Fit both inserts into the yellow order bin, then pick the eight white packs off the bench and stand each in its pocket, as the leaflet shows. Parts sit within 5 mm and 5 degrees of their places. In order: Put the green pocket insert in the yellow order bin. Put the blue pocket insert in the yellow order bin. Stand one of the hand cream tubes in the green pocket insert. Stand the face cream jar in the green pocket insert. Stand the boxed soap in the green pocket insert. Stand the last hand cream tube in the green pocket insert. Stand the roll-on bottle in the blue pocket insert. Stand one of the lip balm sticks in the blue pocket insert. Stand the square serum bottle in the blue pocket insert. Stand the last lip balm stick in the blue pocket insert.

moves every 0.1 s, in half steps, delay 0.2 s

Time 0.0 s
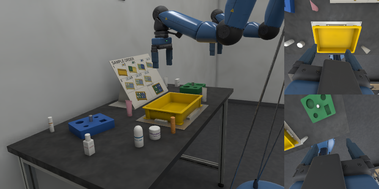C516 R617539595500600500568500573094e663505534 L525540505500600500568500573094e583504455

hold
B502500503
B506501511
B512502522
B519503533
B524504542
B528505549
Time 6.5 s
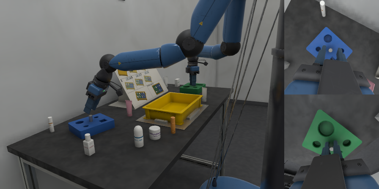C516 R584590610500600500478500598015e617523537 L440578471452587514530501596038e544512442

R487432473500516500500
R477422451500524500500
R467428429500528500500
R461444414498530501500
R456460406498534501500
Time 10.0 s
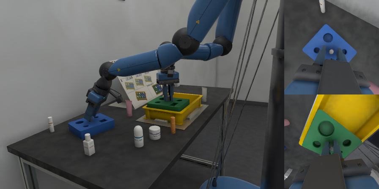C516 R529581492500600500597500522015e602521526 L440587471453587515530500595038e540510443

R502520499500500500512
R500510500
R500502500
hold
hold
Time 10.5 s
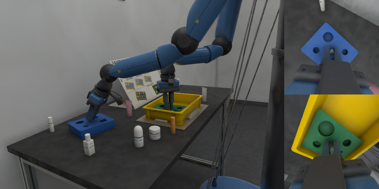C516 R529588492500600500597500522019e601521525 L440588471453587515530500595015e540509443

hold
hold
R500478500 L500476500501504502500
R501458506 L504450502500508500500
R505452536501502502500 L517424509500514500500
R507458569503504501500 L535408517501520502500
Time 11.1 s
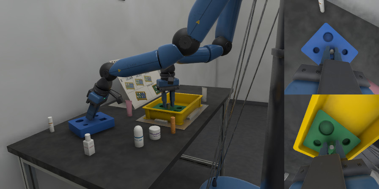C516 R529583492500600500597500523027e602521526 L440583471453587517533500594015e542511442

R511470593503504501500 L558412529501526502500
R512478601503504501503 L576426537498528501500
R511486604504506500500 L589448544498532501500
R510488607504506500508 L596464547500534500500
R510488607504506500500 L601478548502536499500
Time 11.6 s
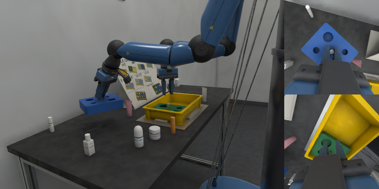C516 R531575517499600502598500518029e610523532 L457563480458587527555501584015e558518440

R509488605504506500506 L603486547502536499500
R509488605505506502500 L606494548500538500500
R512490606505506502505 L607500550500538500500
R512490606504508500500 L607506550502538499500
R510488607506508499506 L606508548502538499500
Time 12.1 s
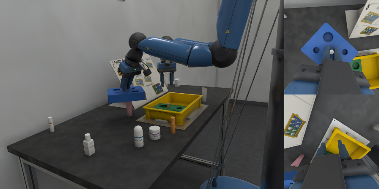C516 R533572546499600504599501513046e613523534 L485560493470587540580500560015e574522437

R508488608507506501500 L606510548500538500500
R508488608506506499506 L606510548500538500500
R508488608504508500500 L606510545502536499500
R510488607504508500500 L606510545502534499500
R510488607507508501500 L606512545500532500500
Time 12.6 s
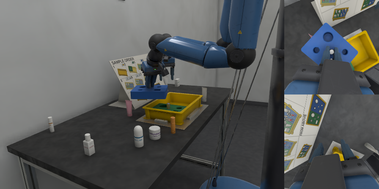C516 R536569575499600508600500505058e608523538 L514562506486587548596500529015e586523431

R510488607507506501500 L605514546500530500500
R510488607504506500500 L601516544502526499500
R507486606504508500500 L592516540502522499500
R507486606506508499500 L571518528500516500500
R509488605504506500500 L546516520500510500500
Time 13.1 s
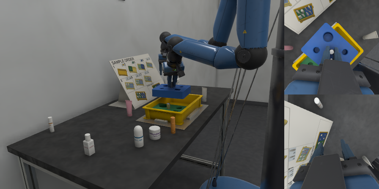C516 R538565604500599512600500499058e600520548 L541567519498587550600500503015e590523426

R509488605504506500500 L522510510
R509490605504506500500 L506502503
R509498605504506500500
R510510602504504500500
R509530589504504500500
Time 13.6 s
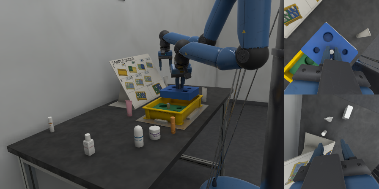C516 R541563634501599515600500493058e592514565 L547569521500587550600500499015e590523425

R507548572504504500500
R503550542
R502540515
R501522502 L501498497502500499500
R500506500
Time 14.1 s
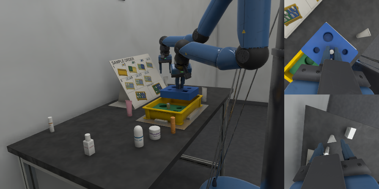C516 R542575650502599517600500490058e588507576 L547569522500587550600500499015e590523425

hold
hold
R499518498500502500500 L501510502498500501500
R498538497500504500500 L501526502
R498540497 L501538502
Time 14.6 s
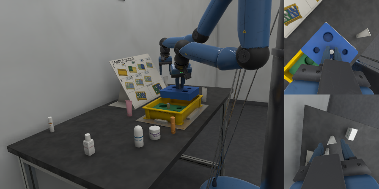C516 R542577650502598517599500490058e588507576 L547570521500587550600500499015e590523425

R499532498500500500460 L500546500
R500520500500500500460 L501546497
R500510500500500500460 L500542496
R502502499501500502460 L500530496
R502500499500500500464 L499520498500500500512
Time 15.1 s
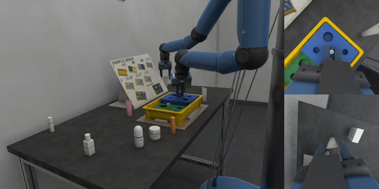C516 R542585650502599517599500488035e586505578 L547583521500587550600500499015e590523425

L500510500
hold
L500500500
hold
hold
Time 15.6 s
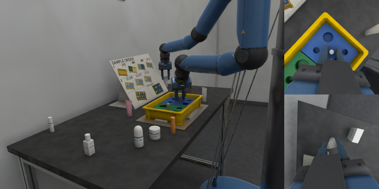C516 R542585649502599517599500488035e586505578 L547586521500587550600500499027e590523426

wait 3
R499476498501498502500 L500480500
R499450494501496502500 L499460494
R497428483500492500500 L487460468496496500500
R495412466499488498500 L473468440493490499506
R490414441499484498500 L461478419493488499500
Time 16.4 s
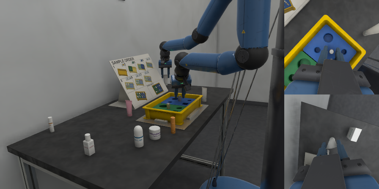C516 R542578649501598518600501491035e589508574 L546581520500587549600500499027e591523424

R488428422500482500500 L456490410490486499518
R484448408500482500500 L455496408488484500500
R482462400497482499500 L454498407487482501530
R482476395497480499500 L454500407486482499500
R481486394499478498500 L456500406485482497512
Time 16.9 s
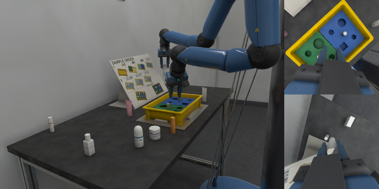C516 R538558629498598518600501507035e594516560 L535576497495591541599500512046e600522420

R482492391499478498500 L456502406485480497500
R482498391498478501500 L455502404485480497500
R481502389498476501500 L455504404485480497500
R480506392500476500500 L454506407486482496500
R480508392500476500500 L457510407486482496500
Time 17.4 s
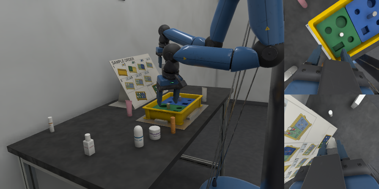C516 R534555599495598517596501527035e601521545 L523576471492596528595500530065e602522425

R481508389497476499500 L457512407486484496500
R481508389497476499500 L458520414489486497500
R480508392498476501500 L463526422492488498500
R480508392498476501500 L474530446495492498500
R482508391500476500500 L486528471
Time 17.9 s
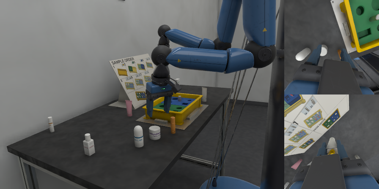C516 R529557569492598515588500548035e607522537 L512580446492598517590500544065e596523430

R481508389500476500500 L494518490497500499500
R481506389497476499500
R480508392497478499500 L500500500
R480510392498480501500
R481512389498480501500
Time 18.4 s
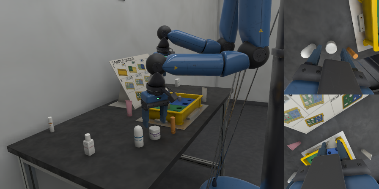C516 R524559539489599513575500566035e607522533 L509585441492599515589500546065e594523431

R481512389498480501500
R479514390498480501500
R480518392499482498500
R480524396500484500500
R483530406498486501500
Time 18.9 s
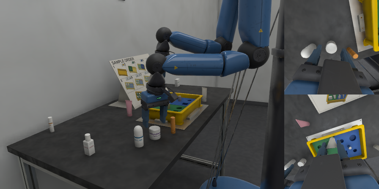C516 R519563509486598511561500579035e600521527 L509585441492599515589500546065e594523431

R489534432
R494532462498496501500
R497518483
hold
R500500500
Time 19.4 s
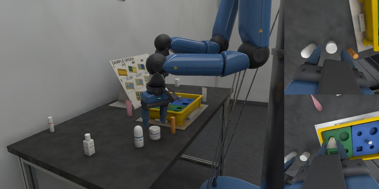C516 R516571491485598509554500584035e596519522 L509585441492599515589500546065e594523431

hold
R500502500 L500502500
R498508501 L500518500500498500500
R498516501501498497500 L500532500
R498522501 L500534500
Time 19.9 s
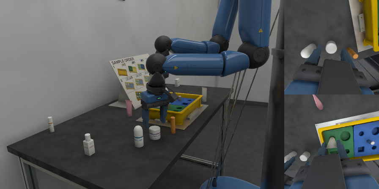C516 R516571491485598509554501584035e596519522 L509586441492599515589500546065e594523431

R499526503500500500500 L500530500501500502460
R500522500 L500520500501500502460
R502514499500500500512 L500510500500500500460
R500508500
L500500500500500500460
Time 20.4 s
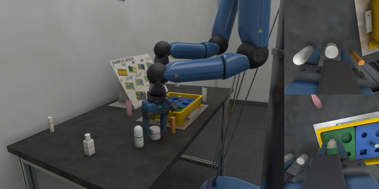C516 R516577491486599509554500584035e595519522 L509593441492598515588500547065e593523431

L500500500500500500460
L500500500500500500490
L500500500500500500490
L500500500500500500490
hold
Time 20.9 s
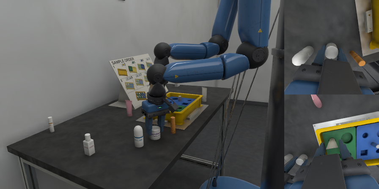C516 R516578491486599509553500585047e595519522 L509594441492599515588500547041e593523431

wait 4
R500478500 L500478500
R502452503500502500500 L501450502500502500500
R509436527500508500500 L503424505500504500500
R517434555500514500500 L504408511500506500500
R527450579500520500500 L509410532500508500500
R530470598500524500500 L515424556500508500500
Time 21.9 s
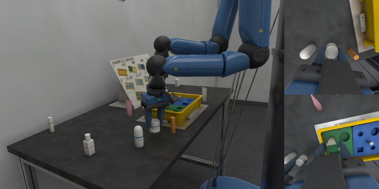C516 R517567495486599509557500582047e597520524 L509581441492598515589500545041e594523430

R532486606502526499500 L520448580499508498500
R533494608502526499500 L524470599501510497500
R533500608502528499500 L525480605502510499500
R533504608502530499500 L525480605503510501500
R533506608502530499500 L526478607502510499500
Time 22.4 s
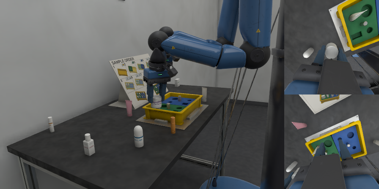C516 R525561522489599512574500567047e608523532 L514566461493599515593501537041e593523429

R533508608503532501500 L526480607502510499500
R533510608503534501500 L526480607502510499500
R535512607502534499497 L527484604502510499500
R533512608500534500500 L523506593502508499500
R533512608500534500500 L518536577502508499500
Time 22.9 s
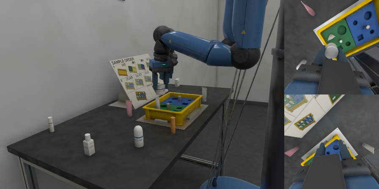C516 R534563552493599515591500542047e616523534 L521560490494599516596501529041e584523433

R535512607502534499500 L512566549502508499500
R532510606503534501500 L505584520502506499500
R532510606503534501500 L500576504
R534510605502534499500 L500554500501502502500
R532510606502532499500 L500526500
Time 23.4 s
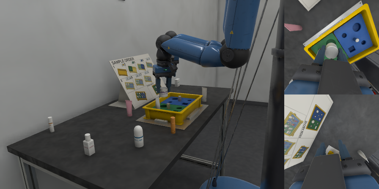C516 R542566578497599516599500514044e615523536 L525573504496599516597500522041e581523437

R533512608502532499500 L500508500
R533512608502532499500
R533512608502530499500
R533514608502530499500
R532516606502528499500
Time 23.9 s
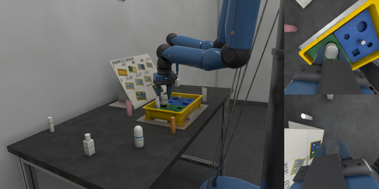C516 R552569610503599516598500481044e606521547 L524580504496598517598500521041e582523436

R532518606503526501500
R533522603503524501500
R531528600502522499500
R528532590502520499500
R519532563502514499500
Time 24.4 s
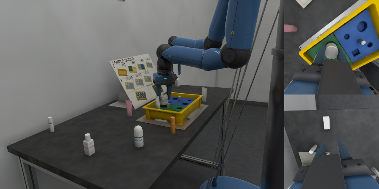C516 R561575638507599515590500457044e599516565 L524580504496598517598500522041e582523436

R511530535
R504520516
R500506504501500502500
hold
hold
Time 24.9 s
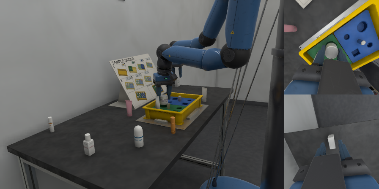C516 R564582651509598515586499450044e597511573 L524580504496599517598500522041e582523436

R499518498 L500508500
R499538498 L500516500499500498500
R499540498 L500522500
R500532500500502500460 L500522500
R500520500501502502460 L500518500
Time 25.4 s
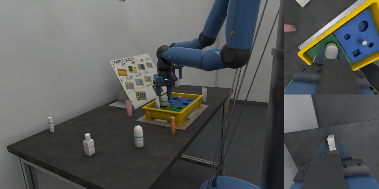C516 R564587650509599515586500450044e597511574 L524582504497599516598500521041e581523437

R500510500501500502460 L500514500500500500513
R501504497 L500508500
R502500499500500500466
hold
R500500500
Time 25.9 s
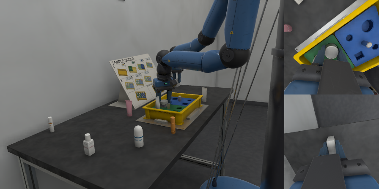C516 R564591650508599515586501449021e596510574 L524587504497599516598500521053e581523437

hold
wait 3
R498480492500494500500 L500478500
R496462477500488500500 L499452498501498502500
R491456448500478500500 L498426492501492502500
R484460419499466498500 L495408482500486500500
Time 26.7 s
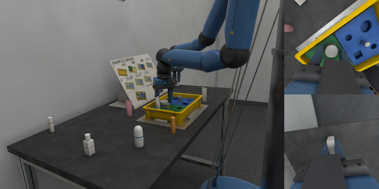C516 R563587648508599515588501453021e598513571 L524582505496599517598500522054e581523436

R481466402502458499500 L487404466500482500500
R480472396500454500500 L479412447499480498500
R479480395499450498500 L471430429499478498500
R477484396499448498500 L466446416500478500500
R476484394498446501500 L463462406500476500500
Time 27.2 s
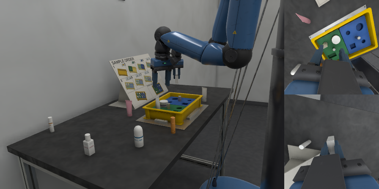C516 R559579622502598518600500491021e607521549 L520558493493598516592500538054e582523434

R478486393498442501500 L460476401498474501500
R480488396500442500500 L461488398497472499500
R479488399500442500500 L461496398499472498500
R479490399497442499500 L459506399500474500500
R479490402497442499500 L458512397498474501500
